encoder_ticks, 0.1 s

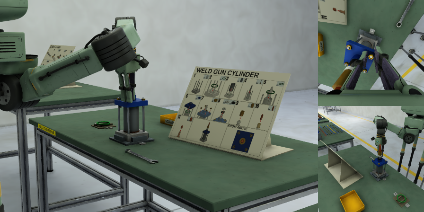R joints 65 109 -70 119 -66 89 128, 634 24 175, 11 11 -99, -93 -34 -14, 19. Torso joints 570. Base. Camera -196 -1355 408, 56 81 -17, 82 -57 0
2788,3290,1253,3402,1302,3058,3510,19,570,0,0,2048

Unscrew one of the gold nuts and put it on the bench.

2808,3337,1232,3407,1334,3016,3809,19,569,0,0,2048
